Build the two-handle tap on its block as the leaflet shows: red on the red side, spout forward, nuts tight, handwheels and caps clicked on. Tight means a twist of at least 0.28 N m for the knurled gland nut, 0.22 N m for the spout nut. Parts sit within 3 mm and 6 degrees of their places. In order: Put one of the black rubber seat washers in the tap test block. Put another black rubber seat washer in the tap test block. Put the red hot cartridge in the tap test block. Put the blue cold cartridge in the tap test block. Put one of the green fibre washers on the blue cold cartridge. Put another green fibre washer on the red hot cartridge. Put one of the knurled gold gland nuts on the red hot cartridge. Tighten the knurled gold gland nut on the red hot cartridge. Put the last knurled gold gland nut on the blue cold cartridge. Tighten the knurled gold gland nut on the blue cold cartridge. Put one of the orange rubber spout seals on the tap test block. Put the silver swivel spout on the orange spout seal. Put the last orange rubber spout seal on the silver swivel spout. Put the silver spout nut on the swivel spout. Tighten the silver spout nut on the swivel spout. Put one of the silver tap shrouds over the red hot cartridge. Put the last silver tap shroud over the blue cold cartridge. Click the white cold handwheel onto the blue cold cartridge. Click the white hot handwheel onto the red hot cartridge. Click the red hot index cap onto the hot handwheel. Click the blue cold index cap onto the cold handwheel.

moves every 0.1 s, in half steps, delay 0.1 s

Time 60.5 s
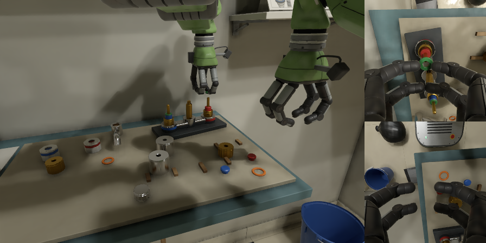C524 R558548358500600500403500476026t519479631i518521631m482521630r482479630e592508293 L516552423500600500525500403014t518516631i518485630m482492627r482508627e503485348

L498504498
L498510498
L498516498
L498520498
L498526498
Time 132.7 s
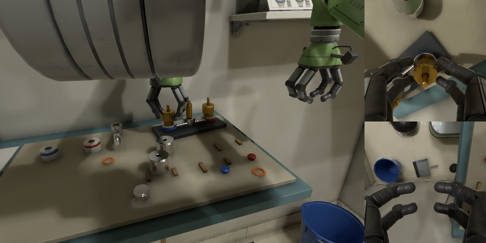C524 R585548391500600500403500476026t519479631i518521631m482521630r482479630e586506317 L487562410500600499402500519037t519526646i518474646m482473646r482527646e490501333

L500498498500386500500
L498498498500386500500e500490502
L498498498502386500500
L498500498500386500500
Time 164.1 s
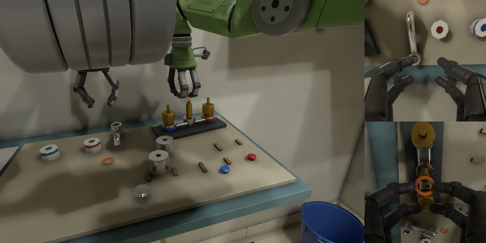C524 R499551415500600499541499409025t519479631i518520631m482514629r482487629e547492354 L438549405500600500403500475037t519527646i518474646m482473647r482526646e468491333

hold
hold
hold
R505496497
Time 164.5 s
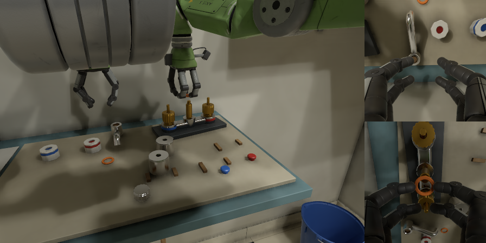C524 R499551415500600499541500409025t519479632i518520631m482514629r482486629e547493354 L438549405500600500403500475037t519527646i518474646m482473647r482526646e468491333

hold
hold
hold
R504504499
R504512499
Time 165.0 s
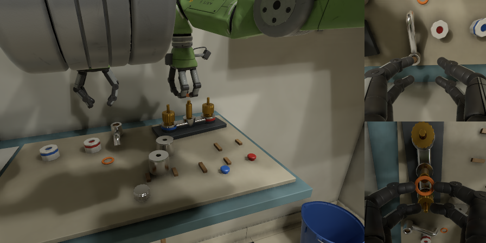C524 R500550415500600500541500409025t519479632i518520631m482514629r482486629e547493354 L438549405500600500403500475037t519527646i518474646m482473647r482526646e468491333

R504520499
R504522499
R504528499
R504536499
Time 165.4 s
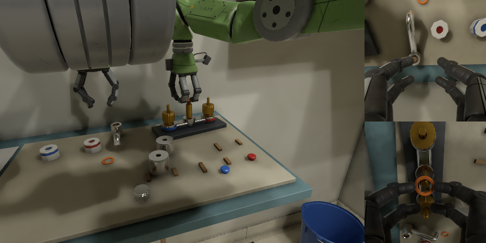C524 R500555416500600499541500409025t519479632i518520631m482514629r482486629e547494354 L438549405500600500403500475037t519527646i518474646m482473647r482526646e468491333

R504542499
R504544499
R502538498
R502528498i501496498
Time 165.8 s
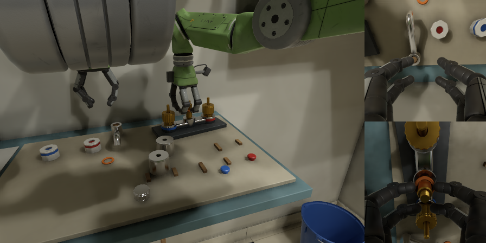C524 R500564416500600499541499409024t519479632i518520631m482514629r482486629e547498354 L438549405500600500403500475037t519527646i518474646m482473647r482526646e468491333

R502518498i501496498
R502512498i501496498
R502506498i501495498
Ri501495498
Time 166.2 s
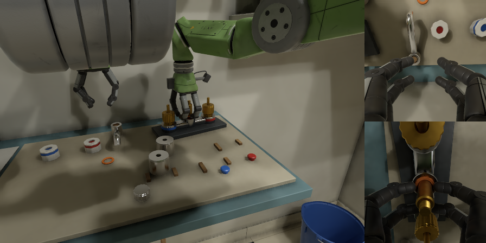C524 R500568416500600499541500409025t519479631i518520631m482514629r482486629e547499354 L438549405500600500403500475037t519527646i518474646m482473647r482526646e468491333

Rt499503498i501495498
Ri501495498
Ri501496499
R502500498500498500500t500501500i500498500 L502494498500494500500
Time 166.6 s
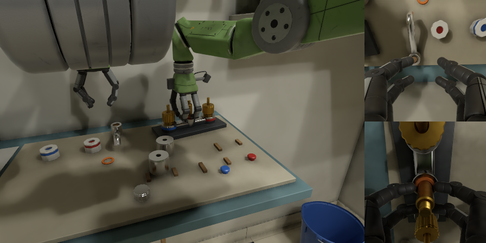C524 R500568416500600500541500409025t518479631i518520631m482514629r482486629e547499354 L438549405500600500403500475037t519527646i518474646m482473647r482526646e468491333

Rt501499500i500501500 L502492498500488500500
Rt501498501m500502500r500498500 L504492499500476500500
R503500496t501497500i500502499m500503500r500497500 L506494499500462500500
R503500496500502500500t500497500i500503500m500503500r500497500 L508496499500444500500
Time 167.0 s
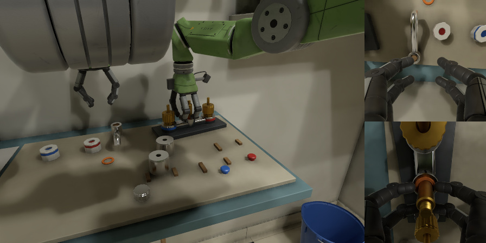C524 R500569416500600499542500409027t519478631i518521631m482515629r482485629e547499355 L438548405500600500407500462037t519527646i518474646m482473647r482526646e468490333

Rt500495500i500506500m500508501r500492501 L508500499500430500500
R502490498i500503500r500492501 L509502504500416500500
R502482498t500499500m500506501 L509504506500404500500
R502468498r500496501 L511506506500394500500
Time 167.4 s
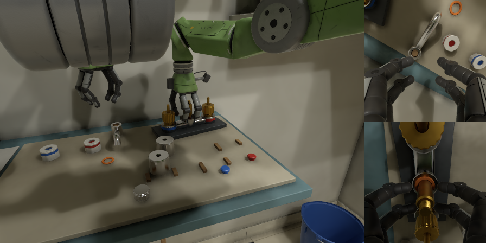C524 R500568416500600500541500409036t519473631i518525631m482522630r482478630e547499355 L439548406501600499441500419037t519527646i518474646m482473647r482526646e469487334

R502456498 L511510506500386500500
R502444498 L513512506502384500500
R505438497 L513512506502384502500
R512442492500506500500 L511512504500384500500
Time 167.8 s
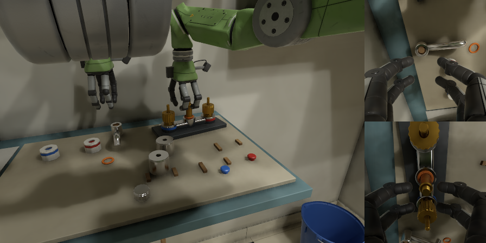C524 R500558416500600500541500409035t519474631i518525631m482524630r482475631e547497354 L442551408501600500520500402037t519527646i518474646m482473647r482526646e469483335

R521452484500516500500 L509514506500384500500
R534464470498532500500 L509516504500386500500
R546472458498544500500 L511516504502390502500
R559480444498558498500 L512516502502400502500
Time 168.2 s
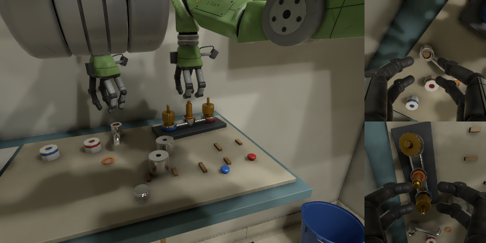C524 R505549412499600500525500403035t519474631i518525631m482524630r482475631e550496351 L443555409501600500587500450037t519527646i518474646m482473647r482526646e469482337

R567484433498566498500 L510518502502410500500
R572486432498572500500 L508518499500422500500
R573488434498574500500 L506520499500436500500
R571490434496574497500 L504522501502454500500
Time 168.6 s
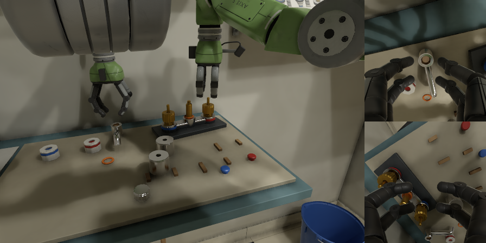C524 R519545399498600501477501403035t519474631i518525631m482524630r482475631e561503339 L445559410500600500599500511037t519527646i518474646m482473647r482526646e470484338

R571492434496574497500 L502526500502470500500
R571494434496574497500 L502522498500484502500
R571498434496572499500 L500514498
R564502439496564499500 L500506498
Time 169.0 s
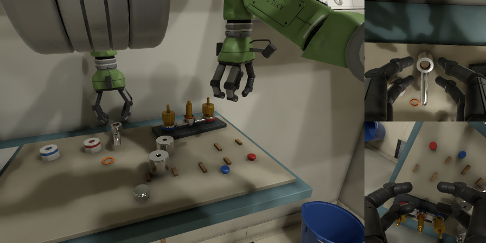C524 R534543385499600501430500428035t519474631i518525631m482524630r482475631e572507325 L445564411499600500595501531037t519527646i518474646m482473647r482526646e470486339

R557504445496556497500
R547508456496548497500e529494454 Le502556490
R539512464498542498500 Le504556491
R532516471498532498500 Le504556491
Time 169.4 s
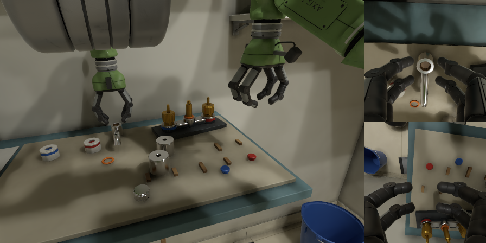C524 R545544375499600501408499461035t519474631i518525631m482524630r482475631e581509313 L445565411499600500595501530037t519527646i518474646m482473647r482526646e470486339

R525518476498524498500 Le504556491
R515516484498514500500 Le502554490
R508512491500506500500e503500492 Le502554490
R503506496500502500500 Le502554490
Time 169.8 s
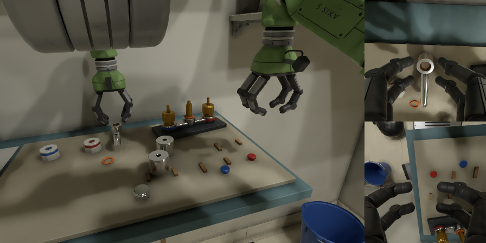C524 R549547371500600500403500475035t519474631i518525631m482524630r482475631e584512308 L445565411499600500595501530037t519527646i518474646m482473647r482526646e470486339

Le502554490
Le502554490
Le502554490
Le502554490
Le502554490
Le502554490
R498498498 Le502554490
Le502554490
R500500498 Le502554490
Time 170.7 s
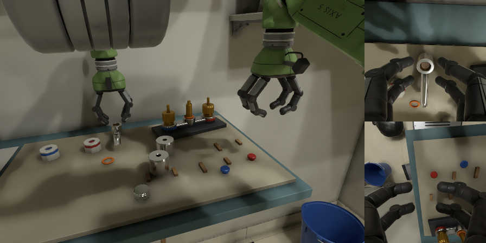C524 R549548371500600500403500475035t519474631i518525631m482524630r482475631e584511307 L445565411499600500595501530037t519527646i518474646m482473647r482526646e470486339

Le502554490
Le502554490
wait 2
L501504496
L501512496
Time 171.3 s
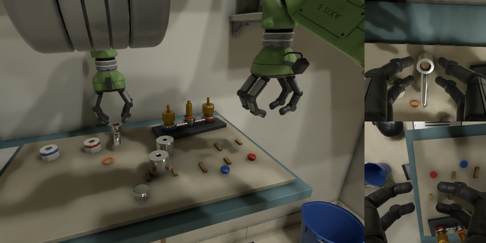C524 R549548371500600500403500475035t519474631i518525631m482524630r482475631e584511307 L445565411499600500595501530037t519527646i518474646m482473647r482526646e470486339

L501524496
L501532496502502500500
L501532496
L501528496
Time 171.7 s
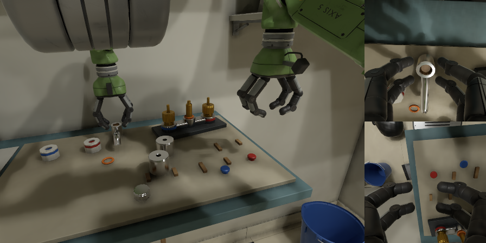C524 R549548371500600500403500475035t519474631i518525631m482524630r482475631e584511307 L445570411499600500595501530037t519527646i518474646m482473647r482526646e470488339

L500518498500500500500
L500510498
L500504498
hold
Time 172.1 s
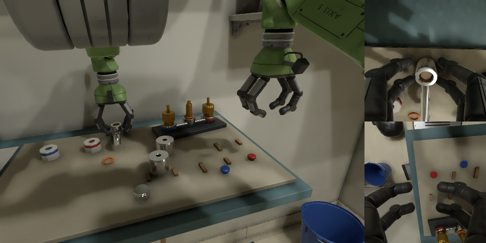C524 R549548371500600500403500475035t519474631i518525631m482524630r482475631e584511307 L445574410499600500596501529037t519527646i518474646m482473647r482526646e469490340

hold
Lt500498500i500502500m500503500r500498500
L502500498t500493500i500508500m500509500r500493500
Lt500489500i500512500m500512500r500489500
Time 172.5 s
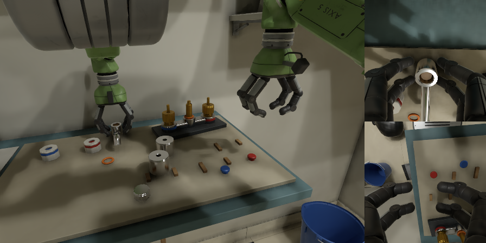C524 R549548371500600500403500475035t519474631i518525631m482524630r482475631e584511307 L445575410499600500596501529035t519525646i518475646m482475647r482525646e469490340

L503498496t500490500i500511500m500507500r500489500
Lt500493498i500511497m500512496r500489497
Lt500484493i500523489m500525488r500477489
Lt500480490i500529484m500530484r500472485
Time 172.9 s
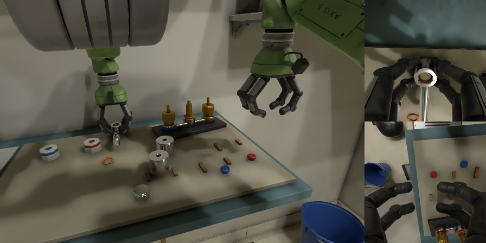C524 R549548371500600500403500475035t519474631i518525631m482524630r482475631e584511307 L445575411499600500596501529014t519515646i518486646m482486646r482515646e470490340

L501496496t499480489i500529483m500530483r500470483
L503492496t499480489i500530482m500532481r500467481
L505486495i500529482r500467481
L507476495t498485492i500528483r500468482
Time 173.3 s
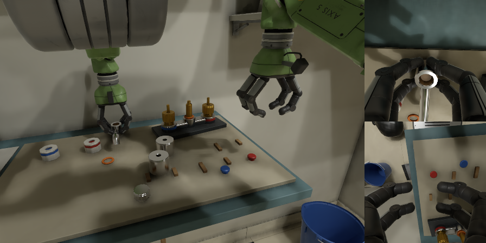C524 R549548371500600500403500475035t519474631i518525631m482524630r482475631e584511307 L445575411499600500596501529002t520508643i518490644m482488645r482514645e469490340

L507466495i500527484m500530483r500469483
L507456497t498488493i500526485m500529483r500471484
L509450498500502500500t498489494i500525486m500528484r500472485
L515450497500514500500i500524486m500527485
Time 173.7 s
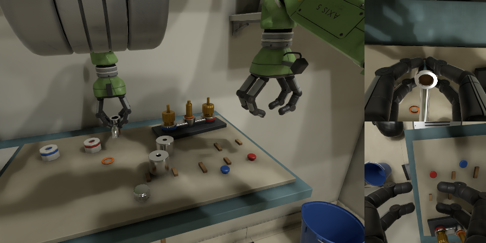C524 R549548371500600500403500475035t519474631i518525631m482524630r482475631e584511307 L445568411499600500596501529002t520507642i518490644m482488645r482514645e470488339

L523456498500528500500t498492496i500521489m500523488r500476488
L532464502498544500500t498491495i500522488m500525487r500474487
L540468503498558500500t498490494i500523487m500526485r500473486
L548470505500568500500t498490495m500526486
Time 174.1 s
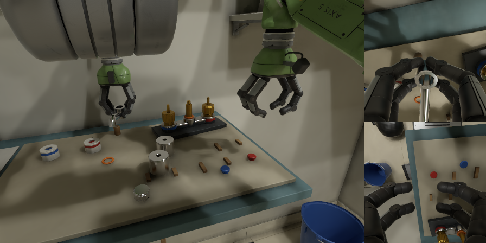C524 R549548371500600500403500475035t519474631i518525631m482524630r482475631e584511307 L451559411499600501600501505002t520508643i518490644m482488645r482515645e472485337

L554470504500576498500
L558470507498582500500
L563472510498588500500
L566472508500592500500
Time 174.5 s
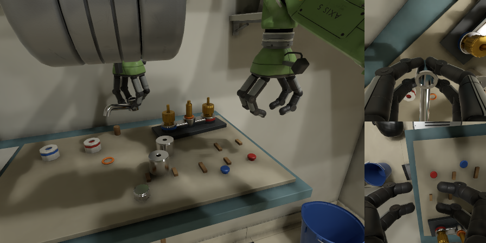C524 R549548371500600500403500475035t519474631i518525631m482524630r482475631e584511307 L462554412500600501586501449002t520508643i518490644m482489645r482515645e478485337

L566474506500592500500
L566480504498594500500
L566482504498594500500
L566484504500594500500
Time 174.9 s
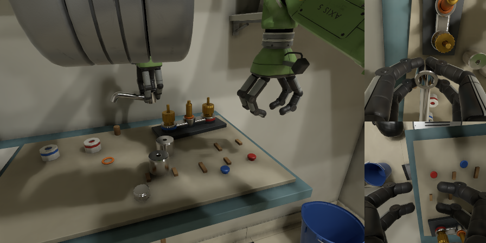C524 R549548371500600500403500475035t519474631i518525631m482524630r482475631e584511307 L476549414500600500534500406002t520508643i518490644m482489645r482515645e484485337

L566482504500592500500
L565484502498592500500
L564484504498588500500
L558486505500580500500
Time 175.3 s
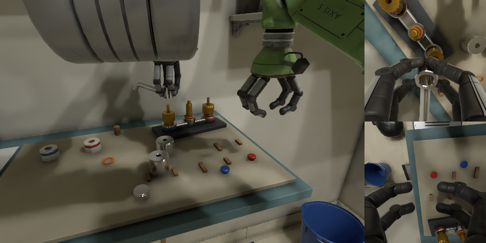C524 R549548371500600500403500475035t519474631i518525631m482524630r482475631e584511307 L490546416500600500467500406002t520508643i518490644m482489645r482515645e490486339

L550488503500570500500
L542490504500560498500
L534496502500550498500
L524502500500538500500
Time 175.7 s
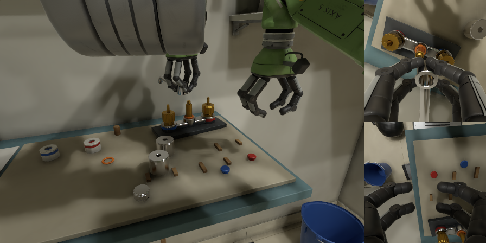C524 R549548371500600500403500475035t519474631i518525631m482524630r482475631e584511307 L500544417501600499426500433002t520508643i518490644m482489645r482515645e495486340

L516506499500526500500
L509508498502514500500
L503510496
hold
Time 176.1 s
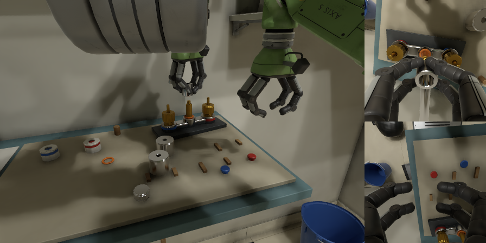C524 R549548371500600500403500475035t519474631i518525631m482524630r482475631e584511307 L503546418500600499415500447002t520508643i518490644m482489645r482515645e497487341

hold
hold
Le500550510
Le500550510
Le500550510
Le500550510
Le500550510
Le500550510
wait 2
L501500496500498500500
L505504495500496500500
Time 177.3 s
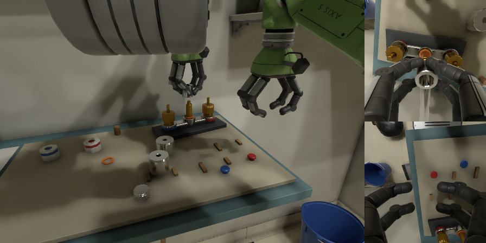C524 R549548371500600500403500475035t519474631i518525631m482524630r482475631e584511307 L503547418501600500416500446002t520508643i518490644m482489645r482515645e497488341

L505510495500496500500
L505514495
L503516494502498500500
L501518496
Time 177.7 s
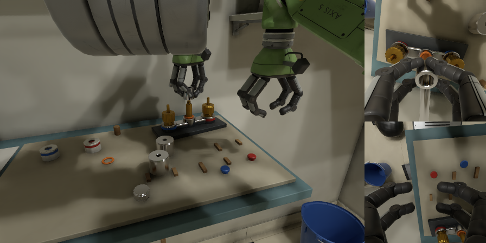C524 R549548371500600500403500475035t519474631i518525631m482524630r482475631e584511307 L504549417501600499417500444002t520507643i518490644m482489645r482515645e497489341

L498526498
L498534498
L498538500
L498542498
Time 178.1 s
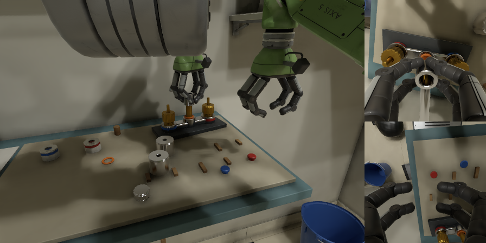C524 R549548371500600500403500475035t519474631i518525631m482524630r482475631e584511307 L504554417501600500417500444001t520507643i518490644m482489645r482515645e497491340

L500530498
L501520496
L501516496
L501514496
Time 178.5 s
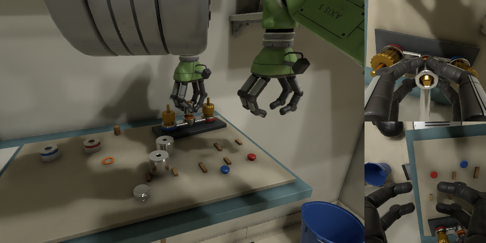C524 R549548371500600500403500475035t519474631i518525631m482524630r482475631e584511307 L504561417500600500417500444001t520508643i518490644m482489645r482515645e497494341

hold
hold
hold
L501500496t499490495i500522489m500524487r500473487
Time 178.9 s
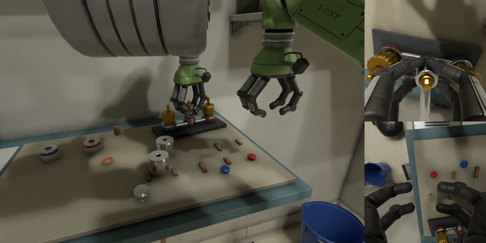C524 R549548371500600500403500475035t519474631i518525631m482524630r482475631e584511307 L504563417500600500417500444001t520508643i518490644m482489645r482515645e497495340

L501500496498498500500t499496498i500514493m500517492r500481492
Lt499507502i500498500m500500499r500496498
Lt498515503i500487502m500489501r500507501
L501494494500502500500t498516504i500485503m500487502r500509502
L501484494t498513503i500487503m500487502r500509502
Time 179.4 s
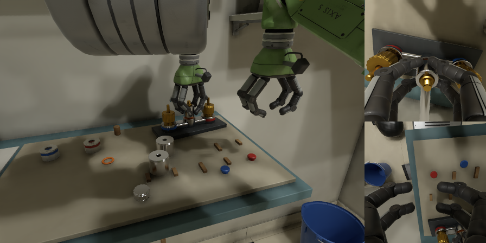C524 R549548371500600500403500475035t519474631i518525631m482524630r482475631e584511307 L504563417500600499418500443011t520514644i518487644m482486645r482517645e497495341

L501466496t499505501i500495501m500494501
L501452496t500499500m500499500r500501500
L498442498
L492438497
